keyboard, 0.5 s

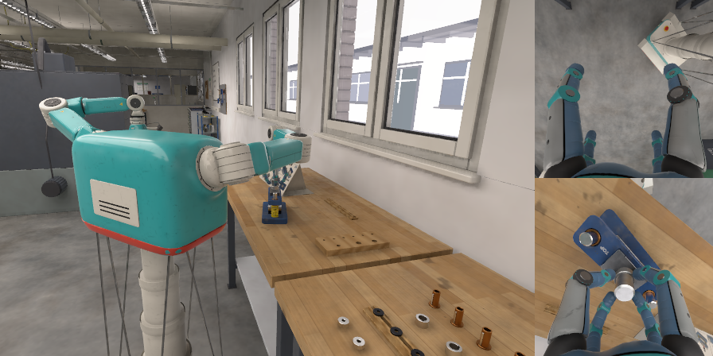R 39 372 1321, -2 100 -3, -5 3 100, 36, tips 0 -25 123, 25 0 124, 0 25 123, -25 0 123. L -555 252 1342, 0 100 0, 87 0 -49, 126, tips 0 73 123, 73 0 123, 0 -73 123, -73 0 123. Base. Camera 529, 0 26 97, 100 -1 0

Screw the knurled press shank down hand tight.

R> x19 thumb 0 6 0 index -4 0 -1 middle 0 -5 0 ring 6 0 0
